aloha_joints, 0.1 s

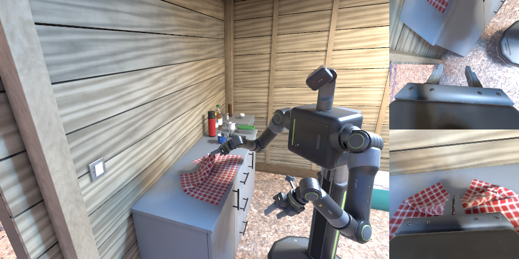R joints -2 38 128 -10 -89 56, 463 -476 157, 60 -60 -52, -71 -71 0, 3. L joints 21 20 121 51 -106 -77, 497 176 161, 32 -49 -81, -85 21 -47, 55. Torso joints 772. Camera 1047 769 830, -33 -88 -34, -93 37 -6
[0.371, 0.345, 2.108, 0.890, -1.858, -1.343, 0.50, -0.032, 0.658, 2.241, -0.166, -1.552, 0.981, 0.03, 0.772]

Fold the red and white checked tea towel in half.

[0.371, 0.346, 2.108, 0.890, -1.857, -1.344, 0.50, -0.132, 0.473, 2.274, -0.345, -1.454, 0.908, 0.05, 0.772]
